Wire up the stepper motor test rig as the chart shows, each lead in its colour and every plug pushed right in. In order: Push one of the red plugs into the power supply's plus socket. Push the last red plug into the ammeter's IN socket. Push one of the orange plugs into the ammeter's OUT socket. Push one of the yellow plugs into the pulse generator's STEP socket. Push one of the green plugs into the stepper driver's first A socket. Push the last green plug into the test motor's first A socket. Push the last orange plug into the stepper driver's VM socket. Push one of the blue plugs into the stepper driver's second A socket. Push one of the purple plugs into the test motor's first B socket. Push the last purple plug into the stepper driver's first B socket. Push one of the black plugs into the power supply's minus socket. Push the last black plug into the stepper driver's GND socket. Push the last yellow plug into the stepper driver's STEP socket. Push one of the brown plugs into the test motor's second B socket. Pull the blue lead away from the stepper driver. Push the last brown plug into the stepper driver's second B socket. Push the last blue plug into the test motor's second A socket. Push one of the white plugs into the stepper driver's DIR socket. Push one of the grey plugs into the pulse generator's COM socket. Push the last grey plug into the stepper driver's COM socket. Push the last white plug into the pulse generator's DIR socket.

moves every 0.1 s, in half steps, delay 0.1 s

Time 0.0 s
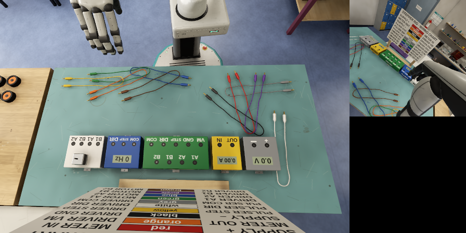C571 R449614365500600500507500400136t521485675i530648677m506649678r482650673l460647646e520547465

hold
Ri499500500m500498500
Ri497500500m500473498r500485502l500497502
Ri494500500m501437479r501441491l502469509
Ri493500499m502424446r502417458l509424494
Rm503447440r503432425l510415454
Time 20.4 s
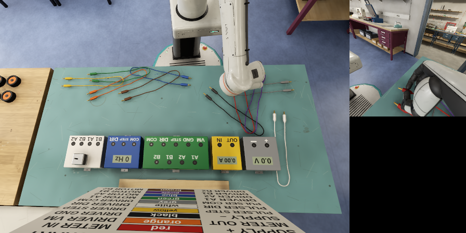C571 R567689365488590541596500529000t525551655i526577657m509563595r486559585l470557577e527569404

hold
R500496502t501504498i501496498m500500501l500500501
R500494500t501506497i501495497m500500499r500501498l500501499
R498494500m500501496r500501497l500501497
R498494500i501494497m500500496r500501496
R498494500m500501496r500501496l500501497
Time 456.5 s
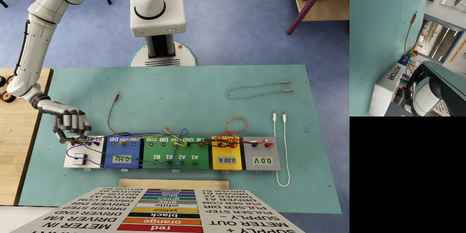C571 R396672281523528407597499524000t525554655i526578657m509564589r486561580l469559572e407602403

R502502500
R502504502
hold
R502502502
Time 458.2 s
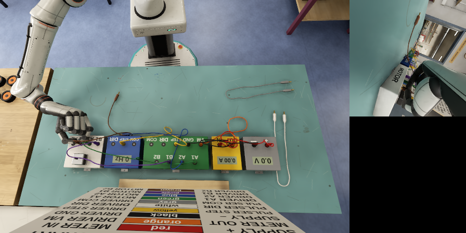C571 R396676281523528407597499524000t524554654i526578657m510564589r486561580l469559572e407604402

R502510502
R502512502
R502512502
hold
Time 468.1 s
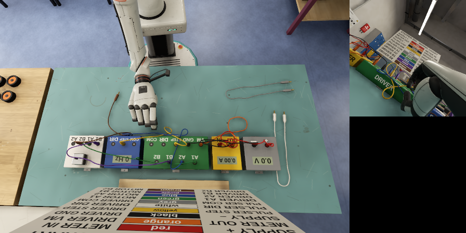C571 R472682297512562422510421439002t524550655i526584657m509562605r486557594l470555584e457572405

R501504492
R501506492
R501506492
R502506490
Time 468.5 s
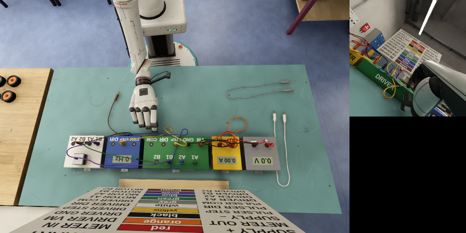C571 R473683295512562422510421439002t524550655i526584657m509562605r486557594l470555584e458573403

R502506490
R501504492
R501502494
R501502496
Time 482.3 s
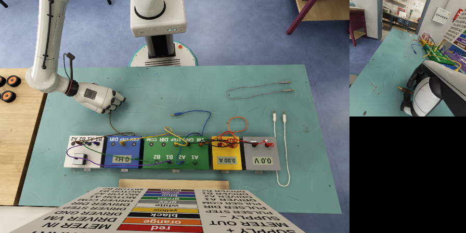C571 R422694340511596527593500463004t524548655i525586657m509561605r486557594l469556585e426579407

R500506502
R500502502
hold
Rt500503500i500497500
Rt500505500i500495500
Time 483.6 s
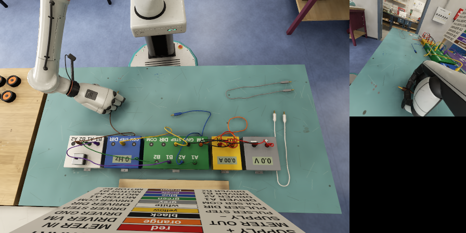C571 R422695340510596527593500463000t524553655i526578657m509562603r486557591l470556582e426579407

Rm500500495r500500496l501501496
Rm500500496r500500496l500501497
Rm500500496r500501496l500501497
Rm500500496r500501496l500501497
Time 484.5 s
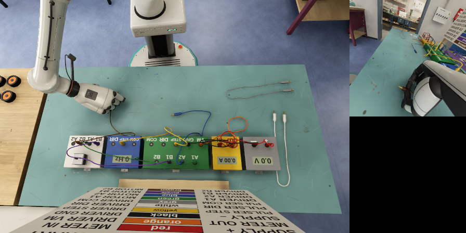C571 R422695340510596527593500463000t525553654i527578657m509563592r486560582l469559574e426579407

R500490502
R500482502
R500480502
R500482502
R500482502
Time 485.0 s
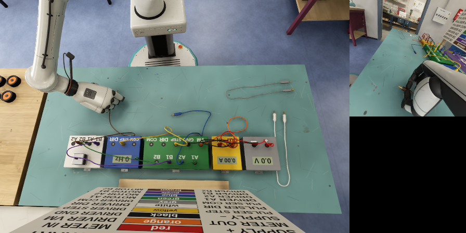C571 R422692340510596527593500463000t525553654i527578657m509563592r486560582l469559574e426578408

R500482500
R500488500
R500494502
hold
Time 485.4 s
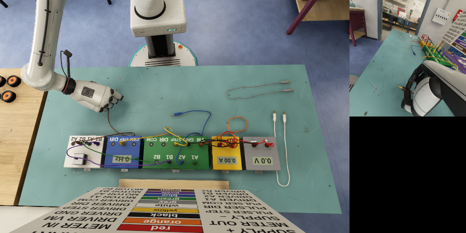C571 R421689340510596527593500463000t525553654i527578657m509563592r486560582l469559574e426577408

hold
R504484501498498502500t500505498i500496498
R507466497495498503500t501509496i501492496l501499500
R511446496489498504500t501511495i501490495m500501499r500501499
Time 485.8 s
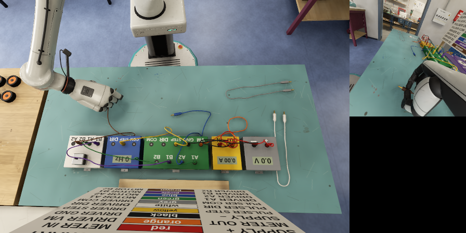C571 R422686339509596525593501463000t525554654i526578657m509563592r486560582l469559574e428575410

R513430494485496504500i502490495m500501498r500501498l500500499
R515416494479494503500t501508496i501493496m500501498
R517412495473494502500t501509496i502492496l500501499
R519410493471494501500t501510495i502491495m500500499r500501499
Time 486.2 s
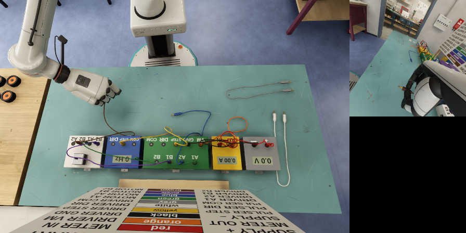C571 R425669337506599510594498467000t525554655i526578657m509564590r486560580l469559573e434565420

R518416491473492502500t501511494i502489494
R518418489473492502500
R516424490474492500500
R516428489472492499500
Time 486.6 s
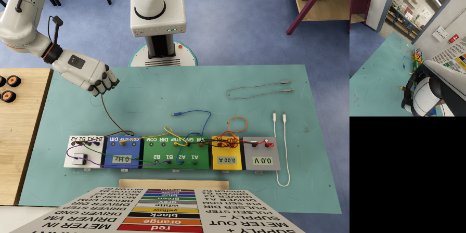C571 R429651333504599489596493474000t524554655i526578657m509564589r486561580l469559573e440557430

R514436488473492502500
R516438489473492502500
R516438487473492502500
R516438489473490504500
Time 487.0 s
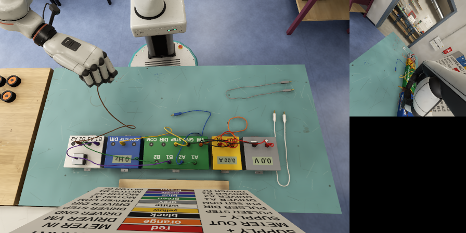C571 R432637328503595468598490482000t524554655i526578657m509564589r486561580l469559573e444553438

R518440489473490504500
R520440489471492503500
R520440487471492503500
R520440487473490504500
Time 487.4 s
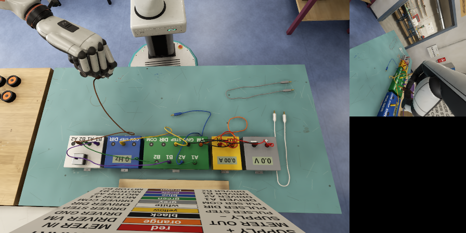C571 R436623324503586449599491491000t524554655i526578657m509564589r486561580l469559573e449550446

R516442487473490504500
R518444487473492504500
R521446485473492504500
R523448482473490504500t501508496i501493496l500500499
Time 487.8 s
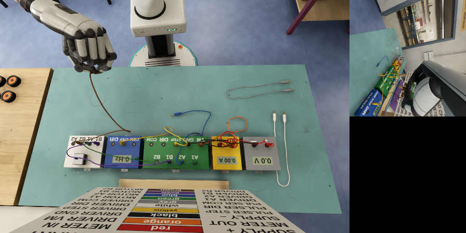C571 R440610320504574433600493499000t525554655i526578657m509564589r486561580l469559573e452549451

R522446479471490505500t501509496i501492496
R520448479471492505500t501510495i502491495
R522448479473492504500t501511494i502489494l501500500
R524450478473490504500
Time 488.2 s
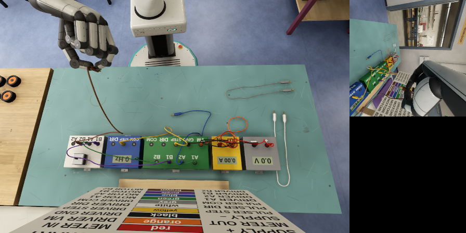C571 R445597314507558419600498507000t524554655i526578657m509564589r486561580l468559572e453548453

R527450474473490506500
R528452468473490506500
R530454465471490503500
R533458459471490503500
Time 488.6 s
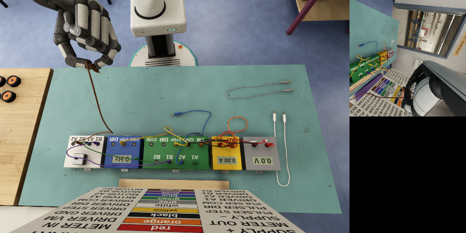C571 R452586306512540409599504515000t524554655i526578657m509564589r486561580l469560572e453549452

R534460455473490506500
R537468447473490504500
R541478440471488501500
R542498434475488502500
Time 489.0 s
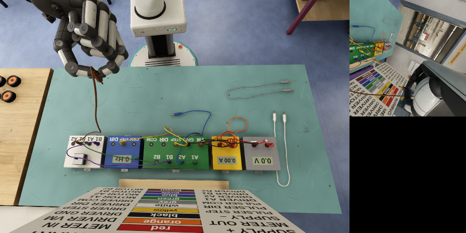C571 R461578293518522404597511521000t524554655i526578657m509564589r486561580l469560572e452550445

R540520430480490501500
R538542433484492497500
R530558444488494498500
R522570455490496496500
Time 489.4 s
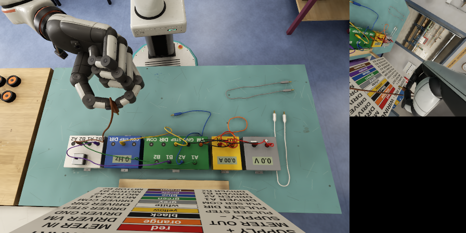C571 R469585278524511404596514526000t524554655i526578657m509564589r486561580l469560572e450555431

R518582463
R514586468
R511586473498502498500
R510588479500502498500
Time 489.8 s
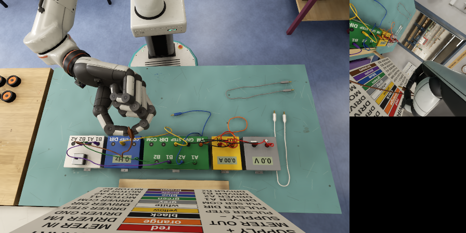C571 R473603270525508403596513526000t524554655i526578657m509564589r486561580l469560572e449561420

R509588481504502499500
R507586485507500497500
R504586488509500497500t501510495i502491495
R501586492511500498500t501509496i502492496
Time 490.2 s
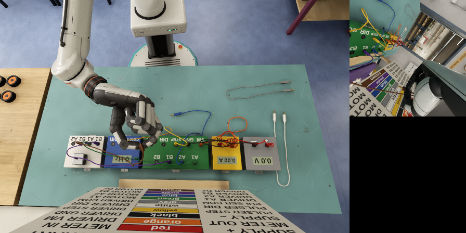C571 R475623266525512404596510526000t525554655i526578657m509564589r486561580l469560572e448567412

R503588496512500498500t501508496i501493497
R501594496514500498500t500505497i500495498m500501499r499500499
R499596494514500498500
R497594495512500498500
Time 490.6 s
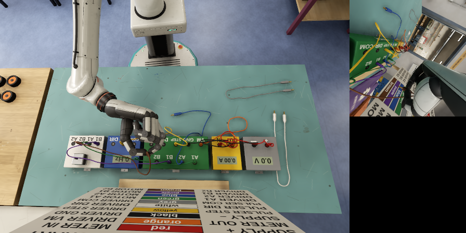C571 R475645264525521405596506527000t524554654i526578657m509565589r485561579l469559572e446574404

R498588500511500498500t501506497
R502572502509500497500t501507497i501494497
R504556501509500497500i501493496
R504542499t501508496
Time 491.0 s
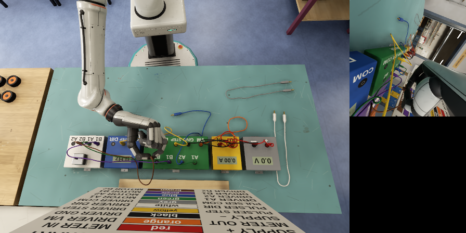C571 R475662264526527407596502527000t524554655i526578657m509565588r485561579l469559572e445581397

R502530498504500501500t501505498i501495498
R500514502
Rt501506497
Rt501505497
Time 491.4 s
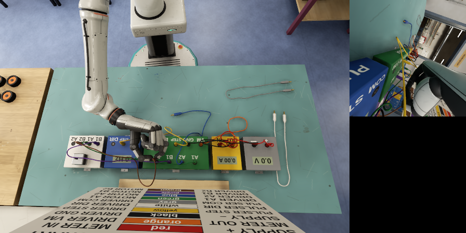C571 R475667263526528408596501527000t524554655i526578657m509565588r485561579l469559572e444584396

hold
hold
R496498501500500498500
R489502504499500496500
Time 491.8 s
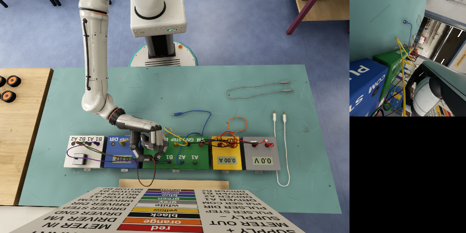C571 R475666263526528408596501527000t525554655i526578657m509565588r485561579l469559572e444584396

R485508508499500496500
R481514507
R479516505
R481516503
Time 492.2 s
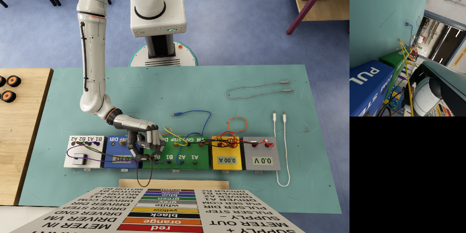C571 R471670264527528408596499527000t525554655i526578657m509565588r485561579l469559572e442586395

R484512497
R487508492
R489502484
R491500480
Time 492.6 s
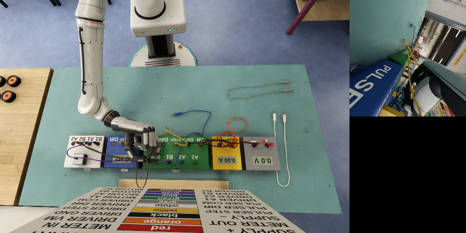C571 R468672262527527408596499527000t525554655i526578657m509565588r485561579l469559572e440589393

R495498479
R499498480
R501498480
R503498482
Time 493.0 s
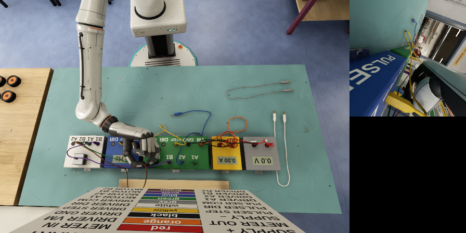C571 R468672257527528408596499527000t525554655i526578657m509565588r485561579l469559572e440593391

R504496488
R505498497
R505496505
R508496512
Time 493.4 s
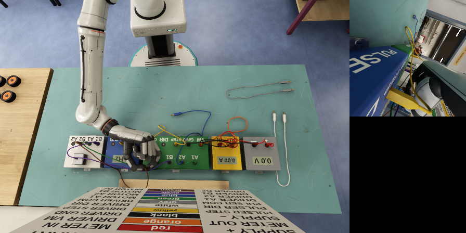C571 R468672256526528408596499527000t525554655i526578657m509565588r485561579l469559572e441594390

R513496520
R518498525
R520498528
R522498524
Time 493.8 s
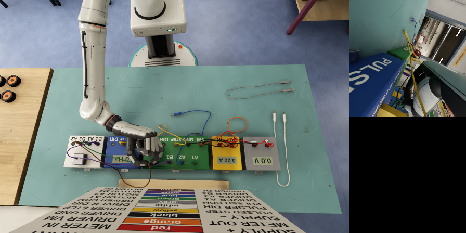C571 R472672260526527408596499527000t525554655i526578657m509565588r485561579l469559572e442590392

R519498517
R515498509
hold
R502498502
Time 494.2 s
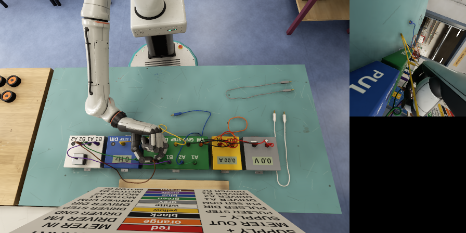C571 R475672262526527407596499527000t525554655i526578657m509565588r485561579l469559572e444588393

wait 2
R500500502
R500504502
R502504500
R504502501
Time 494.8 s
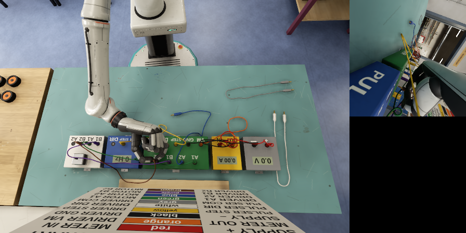C571 R475673262526528408596499527000t525554655i526578657m509565588r485561579l469559572e444588393

hold
R502498500
hold
hold
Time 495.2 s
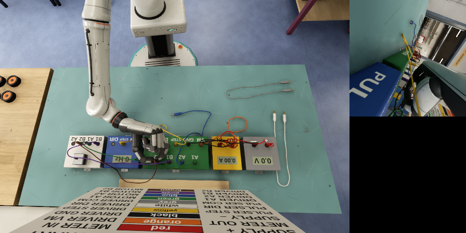C571 R476673262526528408596499527000t525554655i526578657m509565588r485561579l469559572e444588393

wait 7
R498500502
R498502502
R500502502
R502502502
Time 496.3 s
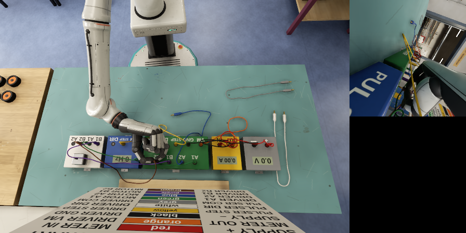C571 R476673262526528408596499527000t525554655i526578657m509565588r485561579l469559572e444589392

R500504502
R500504502
R500502502
hold
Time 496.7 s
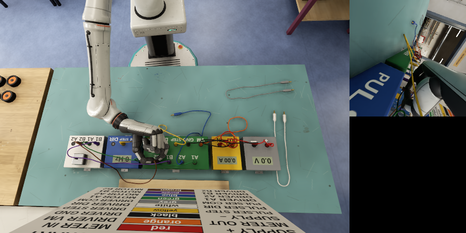C571 R476674262526528408596499527000t524554654i526578657m509565588r485561579l469559572e444589392

Rt501507497i501493496
R500500502t501508497
Rt501509496i502491495
Rt502512494i503489493m500499501r500500501
Rt503518490i504482489m500499502l501499501
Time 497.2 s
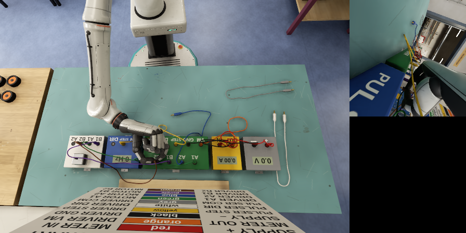C571 R476674262526528408596499527000t524554655i526578657m509565588r485561579l469559572e444589392

R500502502t503521488i504480487m500499501
R499506504
R499506504r500500499l500501500
R500508502i504479487m500501499
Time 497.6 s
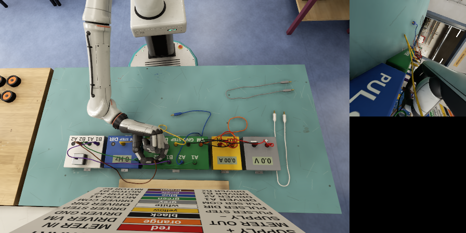C571 R475675262526528408596499527000t524554655i526578657m509563590r485561580l469559573e444590392

R502508502t503521488
R502510502
R499512504
R499512504
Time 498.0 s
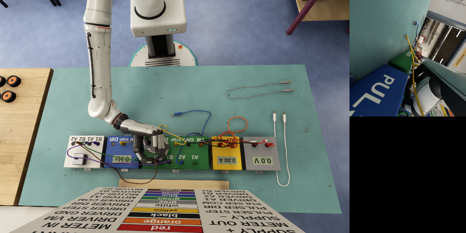C571 R476676262527527407596499527000t524554654i527578657m509564589r486561580l468560572e444591391

R499514504
R499514504500500500500
hold
R499508504
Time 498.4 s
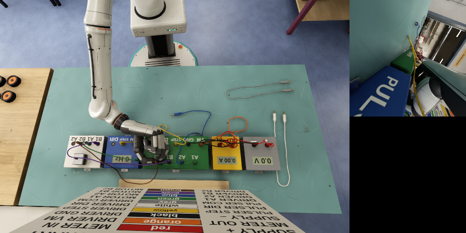C571 R476677262527527407596499527000t523554654i527578657m509564589r486561580l468560572e444591391

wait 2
R499506504t504518491i503482489r500501499l501500499
R500502502t503514493i501486492
R500500502t503511495i502489494
R500496502t503509496i502491495
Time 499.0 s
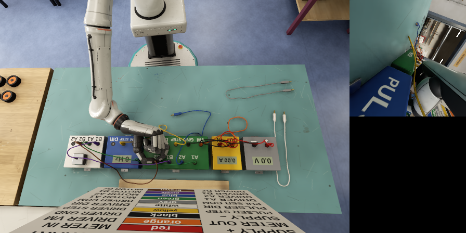C571 R476678262527527408596499527000t522554655i526578657m509564589r486561579l469559572e444591391

R500494502t503507497i502492496
R500492502t502506498i501494497
R500492502t501503499i500496498m500499501r500500501l501500501
R500490500m500499503r500499503l501499503
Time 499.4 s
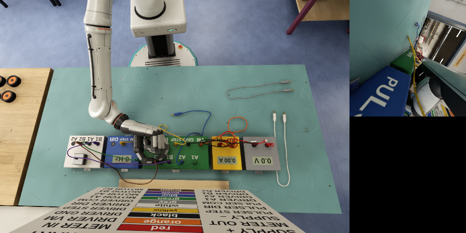C571 R476677262527528408596499527000t524554655i526578657m509564589r486561579l469559571e444591391

Rt501504498m500499504r500498503l501499504
Rm500499504r500499503l501499503
hold
Rt500505498m500500501
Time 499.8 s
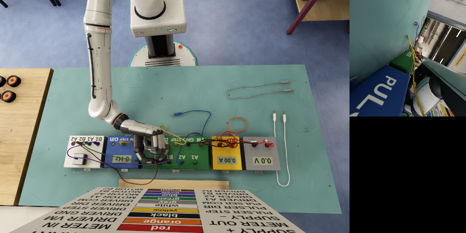C571 R476677262527527408596499527000t525553655i526578657m509562593r486560583l469558576e444591391

hold
Rt499503498i500498498m500500502r500499502l501499502
Rt499499499i500502499m500497505r499500504l500499502
Rt499497499i499505499m499499511r500498508l501496505
Rt499496500i499505500l501497505
Rr500498505
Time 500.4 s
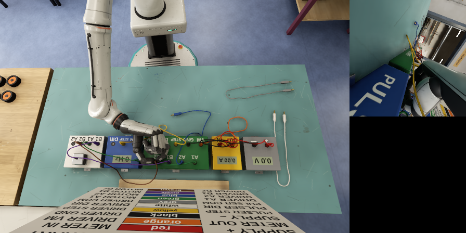C571 R476676262526527407596499527000t525552654i526582657m509560602r486558590l470555580e444590391

Rt500499500m500501502l500500502
R500498502r500500502l500501502
R500494502r500500501
R499488504
